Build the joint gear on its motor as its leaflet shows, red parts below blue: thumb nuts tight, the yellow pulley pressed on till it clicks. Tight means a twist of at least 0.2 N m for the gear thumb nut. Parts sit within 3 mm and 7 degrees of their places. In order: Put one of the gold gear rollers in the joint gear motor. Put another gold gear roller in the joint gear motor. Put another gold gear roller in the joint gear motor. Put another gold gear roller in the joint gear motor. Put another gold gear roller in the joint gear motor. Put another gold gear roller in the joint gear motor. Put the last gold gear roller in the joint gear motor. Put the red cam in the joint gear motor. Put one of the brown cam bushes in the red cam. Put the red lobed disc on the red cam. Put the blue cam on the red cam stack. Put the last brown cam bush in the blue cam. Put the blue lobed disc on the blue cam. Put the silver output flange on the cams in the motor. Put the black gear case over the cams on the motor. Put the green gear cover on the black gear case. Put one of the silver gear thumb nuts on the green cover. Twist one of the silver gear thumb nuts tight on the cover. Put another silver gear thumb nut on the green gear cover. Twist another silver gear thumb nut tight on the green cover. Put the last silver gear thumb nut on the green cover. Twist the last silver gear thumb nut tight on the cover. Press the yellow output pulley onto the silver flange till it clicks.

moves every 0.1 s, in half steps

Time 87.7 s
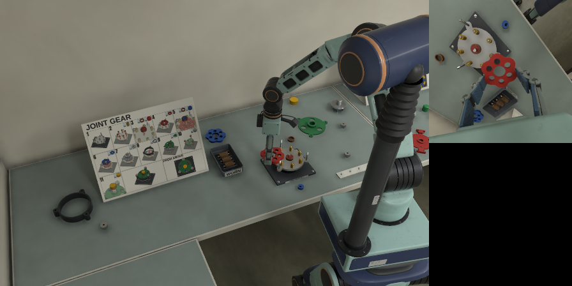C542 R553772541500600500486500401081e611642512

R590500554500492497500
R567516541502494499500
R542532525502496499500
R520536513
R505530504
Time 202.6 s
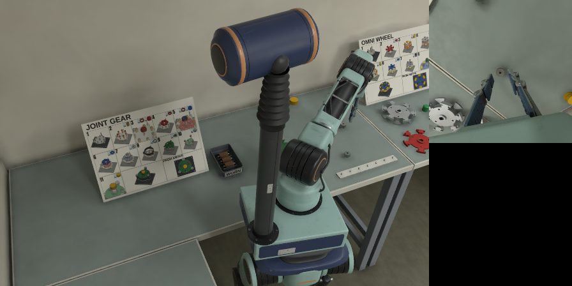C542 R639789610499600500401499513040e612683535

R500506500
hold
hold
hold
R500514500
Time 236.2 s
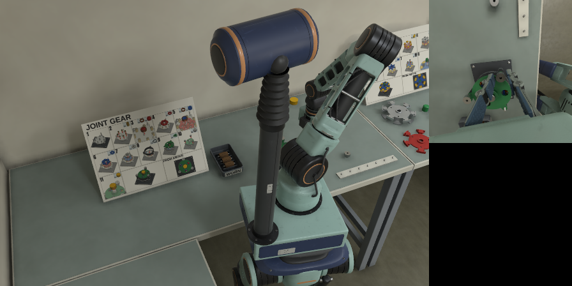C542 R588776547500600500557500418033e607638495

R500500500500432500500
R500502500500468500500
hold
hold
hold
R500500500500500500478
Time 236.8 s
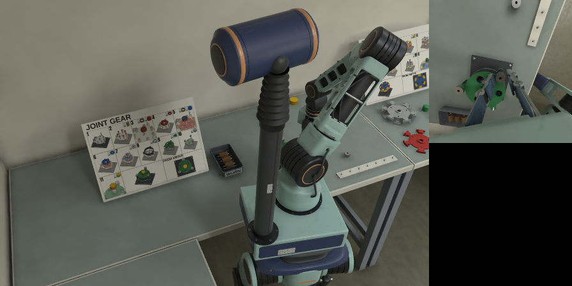C542 R588776547500600501574500433033e610639494

hold
hold
hold
hold
hold
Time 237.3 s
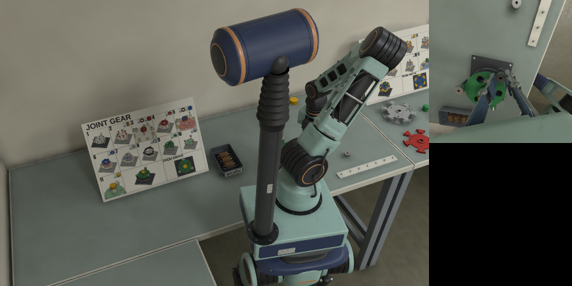C542 R588776547500600501574500433024e610639494

R500500500500520500500e498500501
R500500500500554500500
R500500500500584500500
R500500500500604500500
R500500500500610500500
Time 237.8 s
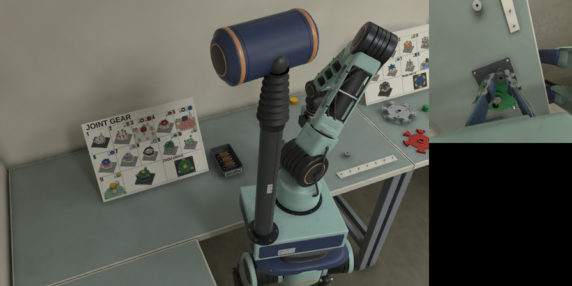C542 R588776547500600500515500401023e605637496

R500498500501614502500
R498498501501612502500
R498498501500612500500
R500498503500614500500
R500498503500616500500e466490509
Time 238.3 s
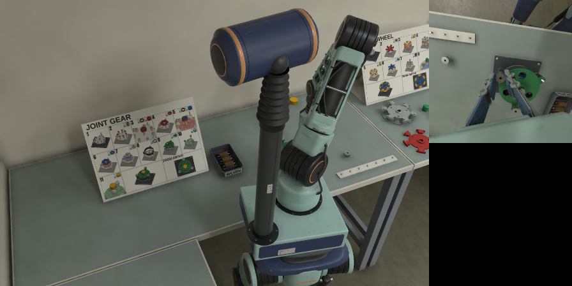C542 R588776547500600500421500439023e593633499

R500498503502614499500
R500498503502612499500
R500498503503612500500
R501498504503614500500
R501498504500616500500
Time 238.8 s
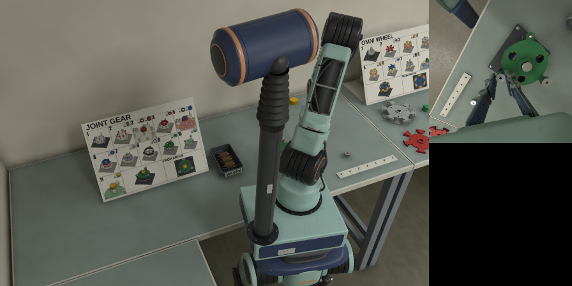C542 R588776547500600500409500541023e584631502

R501498504500612500500
R502498503502614499500e476496506
R502498503502614499500
R502498503503614500500
R502498503502614499500
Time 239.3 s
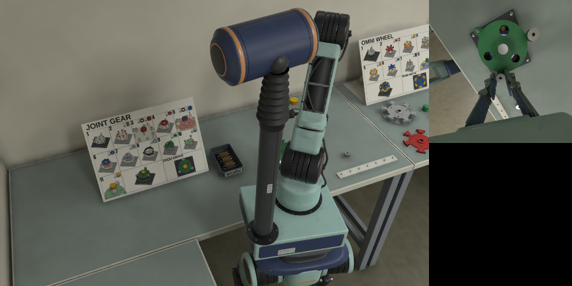C542 R588776547499600500492500600023e577630504

R501498502502614499500
R503498500500614500500
R503498500500614500500
R502498499500614500500
R500498500500608500500
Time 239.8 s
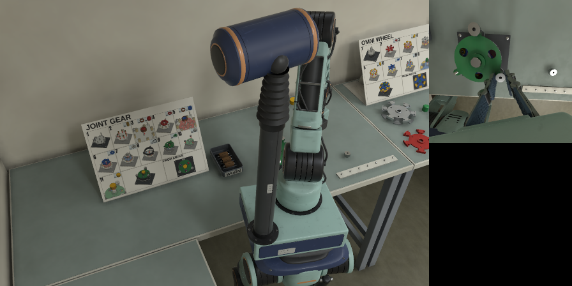C542 R588776547499600500583500556025e569631506

R500498500500598500500
R500498500500570500500e484500502
R500500500500532500500
hold
hold
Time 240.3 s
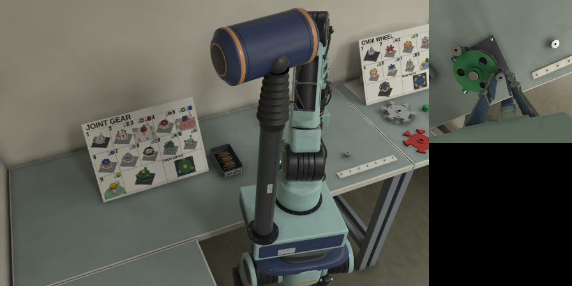C542 R588776547500600500599500517023e566631507

R500500500500500500515
R500500500500500500511
hold
hold
R500496500
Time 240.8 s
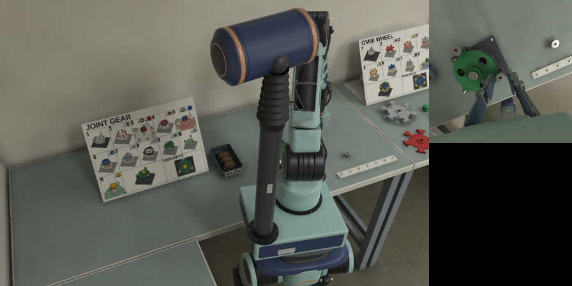C542 R588776547500600500599500517034e566631507

R499480498
R499466498
R499466498
R501474502
R501486502
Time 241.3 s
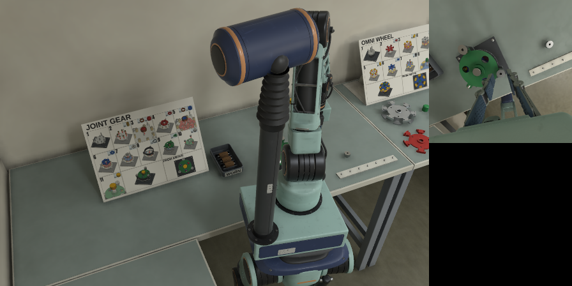C542 R588769547500600500599500517034e564628501

hold
hold
hold
B500499500
B501496500
B501491500
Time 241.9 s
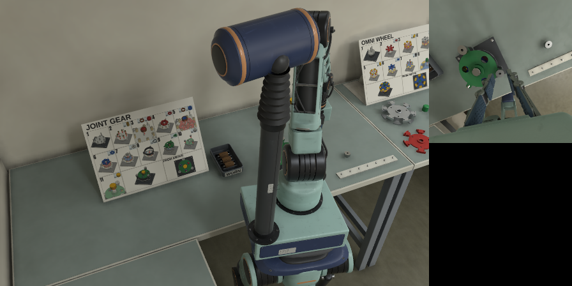C542 R589769548500600500599500517034e565628501

B502486500
B503482500
B503478500
R500500500 B504474500
B504471500
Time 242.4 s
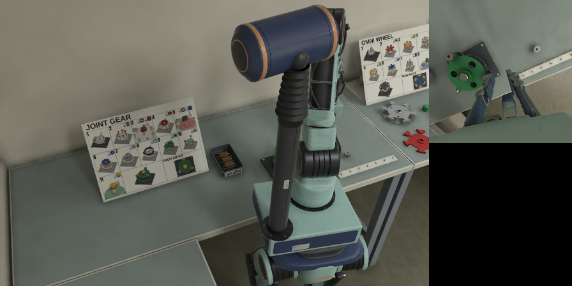C542 R600769551500600500599500517034e575628504

B505469500
B505467500
B505464500
B505463500
B506463500
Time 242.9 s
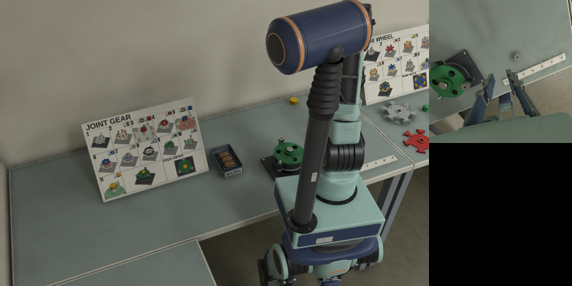C542 R619769557500600500599500517034e593628510

B506463500
B506463500
B505464500
B505465501
B505467501
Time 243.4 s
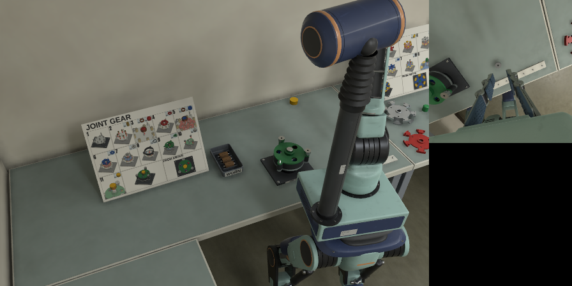C542 R637769563499600500598501517034e612628516

B505471500
B504474500
B503477500
B502481500
B502485500
